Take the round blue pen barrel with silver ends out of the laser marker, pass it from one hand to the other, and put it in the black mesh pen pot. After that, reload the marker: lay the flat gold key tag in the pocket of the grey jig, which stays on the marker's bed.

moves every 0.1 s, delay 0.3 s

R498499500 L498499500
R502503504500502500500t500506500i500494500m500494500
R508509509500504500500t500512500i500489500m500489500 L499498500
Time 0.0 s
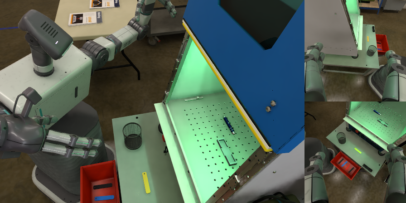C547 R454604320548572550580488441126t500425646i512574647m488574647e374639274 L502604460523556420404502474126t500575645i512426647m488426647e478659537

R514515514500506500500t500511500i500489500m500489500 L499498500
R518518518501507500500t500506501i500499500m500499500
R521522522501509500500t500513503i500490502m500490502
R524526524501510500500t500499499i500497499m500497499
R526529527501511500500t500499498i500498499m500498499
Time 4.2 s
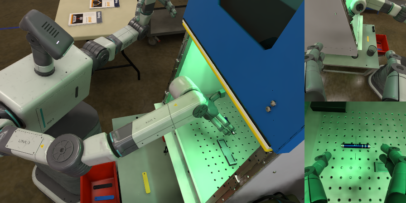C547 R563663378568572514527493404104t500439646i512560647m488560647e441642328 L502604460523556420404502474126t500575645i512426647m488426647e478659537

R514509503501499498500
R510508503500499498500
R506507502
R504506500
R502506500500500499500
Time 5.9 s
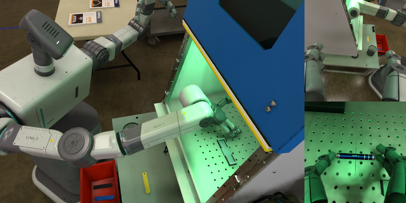C547 R573672379570569515528492404085t500449646i512551647m488552647e444647337 L502604460523556420404502474126t500575645i512426647m488426647e478659537

Rt500508500i500491500m500488500
Rt500510500i500491500m500490500
Rt500510500i500492500m500490500
Rt500510500i500494500m500488500
Rt500510500
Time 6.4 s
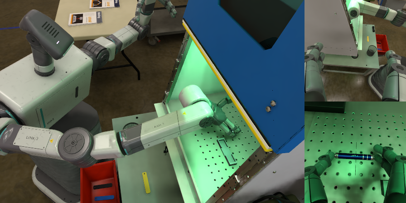C547 R573672380570569515528492404081t500448646i512543647m488548646e444647337 L502604460523556420404502474126t500575645i512426647m488426647e478659537

R498495499t500509500i500498500m500489500
R497492499t500506500i500501500m500490500
R495488499t500504500i500503500m500492500
R493485499t500503500i500504500
R488483497t500503500m500493500
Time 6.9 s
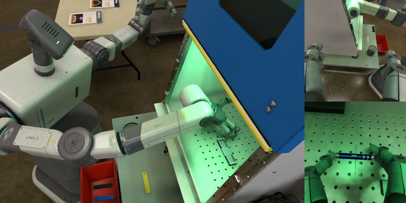C547 R573671379570569515528492404077t500449645i512537647m488549647e444647337 L502604460523556420404502474126t500575645i512426647m488426647e478659537

R482484496t500503500i500503500
R475487497t500503500m500494500
R468492499t500502500
R466496499
R468497499t500504501
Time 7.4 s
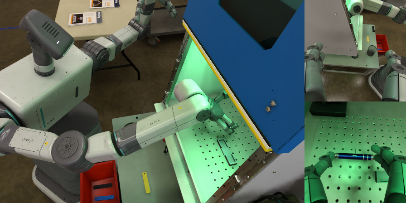C547 R567664378571569515528492404080t500448645i512541647m488548647e442644331 L502604460523556420404502474126t500575645i512426647m488426647e478659537

R473498499m500494500
R479499500
R487499500t500505500i500499500
Rm500493500
Rt500506500
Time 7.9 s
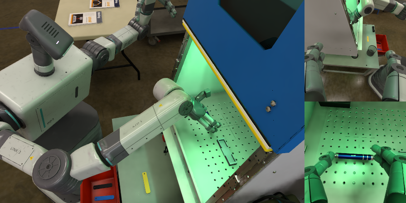C547 R551663378571569515528492404081t500447646i512541647m488548647e436643316 L502604460523556420404502474126t500575645i512426647m488426647e478659537

hold
R497498499t500504500 L498499498t500497500i500503500m500503500
R488498497502500501500m500494500 L495504491501501498500t500492500i500509500m500509500
R479498495503500501500i500501500 L493509483503503497500t500488500i500512500m500512500
R471499493504499501500t500503500 L492513476504504496500t500489500i500511500m500511500
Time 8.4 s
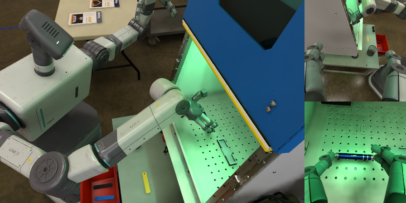C547 R550663378570569515528492404080t500448645i512541647m488548646e435643314 L502604460523556420404502474126t500575645i512426647m488426647e478659537

R466499492505499502500 L491516471504505496500t500491500i500511500m500511500
R460499491506499502500 L489521466505506495500t500493500i500511500m500511500
R457498491507498503500t500504500 L488523463506506494500t500495500i500511500m500511500
R455499490507498503500 L487524460506506494500t500495500i500511500m500511500
R454499490507499503500 L487525458506507494500t500494500i500511500m500511500
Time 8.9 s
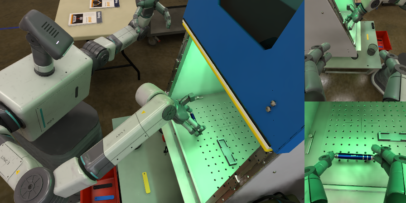C547 R538663375569570520529498404081t500447645i512541647m488548647e428645304 L500611450522559422403508479103t500561646i512441647m488441647e478660537

R455499491507499503500 L487525459506507493500t500492500i500511500m500511500
R455500490508498504500 L488526459506507493500t500491500i500512500m500512500
R457502489510498505500 L488525459506507494500t500491500i500512500m500512500
R458505489513498505500 L487526458506507494500t500491500i500512500m500512500
R465508489515497506500 L487525458506507493500t500491500i500511500m500511500
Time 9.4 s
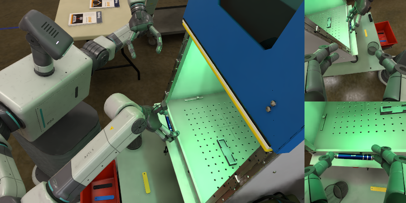C547 R512663370565569531531513406081t500447645i512541647m488548646e413651289 L493626427520566427403523494075t500551646i512459647m488459647e479655536

R474511490516497506500 L487525459506507493500t500491500i500506500m500506500
R482513492516497507500 L488526458506507493500t500489500i500504500m500504500e513457478
R488513494516496507500 L488526458506507494500t500488500e515456472
R492513495516496506500 L489525460505506494500t500496499i500505499m500505499
R493513494515498506500 L490524463504505494500t500487496i500512497m500512497
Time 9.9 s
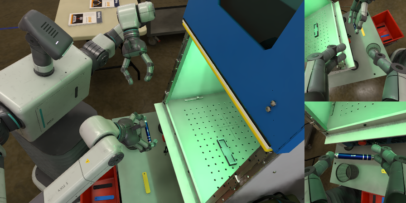C547 R494668365556565551532540414081t500447645i512541647m488548646e396663279 L487641404519572433406534510047t500537646i512473647m488473647e483637531

R494512496514498505500 L493523467504505496500t500498500i500501500m500501500
R495509497511498504500 L497521473502503497500t500490498i500504499m500504499
R496507498509498503500 L501519479t500502501i500494501m500494501
R497505498507499502500 L502516486500500500500t500502501
R498503499504499502500 L502509492
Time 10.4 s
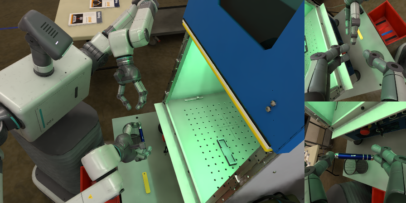C547 R490675363547554570530565430081t500447645i512541647m488548646e387676278 L482656384519577439412541523028t500525645i512480646m488480646e490614514

hold
R499498502500500500500
hold
hold
R499499500
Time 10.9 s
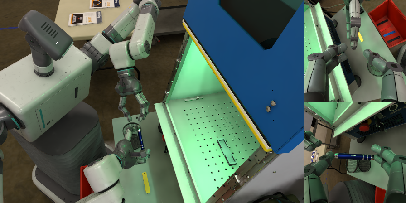C547 R489677362543549576529572437081t500447645i512541647m488548646e384681279 L483662378519577439412541524033t500526646i512476646m488476646e492609506

L499498501
R500500501 L498497501
hold
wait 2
L502507494
L504515488
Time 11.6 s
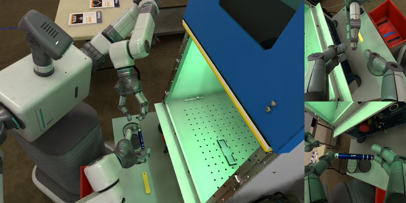C547 R489678362544549575529572437081t500447645i512541647m488548646e384681279 L483661378519577439412541524033t500526646i512475646m488475646e492609506

L504517487e509497481
L503516487500501499500e510499481
L503513489e507498482
L502510492500500500500
L500505496
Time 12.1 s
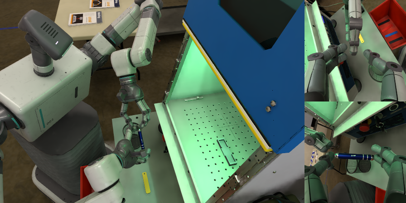C547 R489678362544549575529572437081t500447645i512541647m488548646e384681279 L485668374519577439412541524034t500526646i512475646m488475646e494607501

hold
hold
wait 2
Lt500495500i500504500m500504500
hold
Lt500495500i500504500m500504500
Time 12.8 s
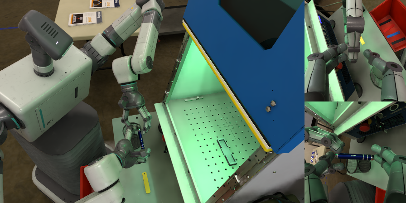C547 R489678362544549575529572437081t500447645i512541647m488548646e384681279 L486672371519577439412541525034t500526646i512475646m488475646e496606496

Lt500495500i500504500m500504500
Lt500495500i500504500m500504500
Lt500495500i500504500m500504500
Lt500495500i500504500m500504500
Lt500495500i500504500m500504500
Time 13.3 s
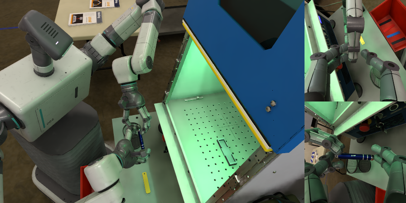C547 R489678362544549575529572437081t500447645i512541647m488548646e384681279 L486672371519577439412541525024t500520646i512480646m488480646e496606496

Lt500495500i500504500m500504500
Lt500495500i500504500m500504500
Lt500495500i500504500m500504500
Lt500500499i500504500m500504500
Lt500501499i500504500m500499500
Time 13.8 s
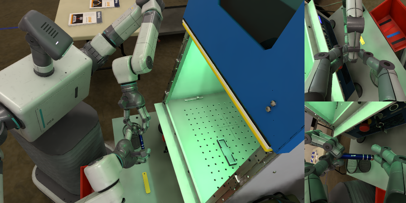C547 R489678362544549575529572437081t500447645i512541647m488548646e384681279 L486672371519577439412541525009t500512646i512486646m488486646e496606496

Li500504500m500499500
Li500504500
Li500504500
Lt500499500i500500499m500501500
Lt500496499i500501499m500504499
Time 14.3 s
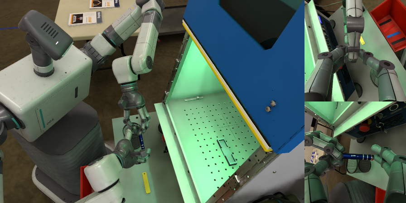C547 R489678362544549575529572437080t500447645i512541647m488548646e384681279 L486672371519577439412541525006t500513645i512491646m488487647e496606496

Li500501499
Rt500503501i500501500m500496500
Rt500497502i500509502m500502502 Lt500496499
Rt500487502i500521502m500515502 Lm500503499
Rt500480500i500524501m500519501 Li500501500
Ri500523498m500521498 Li500502500m500504499
